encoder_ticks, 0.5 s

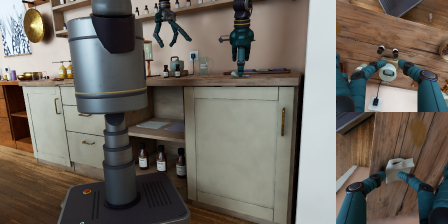R joints -6 55 1 97 -21 22 -35, 733 9 946, 13 25 -96, 50 82 28, 40, tips 0 -35 232, 37 164 206, 0 33 235, -37 164 207. L joints 19 6 -12 127 -26 39 -44, 422 479 1147, 0 0 -100, -85 53 0, 39, tips 0 35 232, 37 -164 206, 0 -33 235, -37 -164 207. Torso joints 241. Camera -14 -1203 992, 24 95 -20, 97 -25 -5
1982,2676,2063,3157,1813,2295,1652,40,0,-35,232,37,164,206,0,33,235,-37,164,207,2263,2117,1914,3490,1756,2496,1552,39,0,35,232,37,-164,206,0,-33,235,-37,-164,207,241

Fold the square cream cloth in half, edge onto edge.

1961,2653,2029,3181,1802,2321,1667,40,0,-35,232,37,164,206,0,33,235,-37,164,207,2263,2117,1914,3490,1757,2496,1551,40,0,35,232,37,-164,206,0,-33,234,-37,-165,206,241
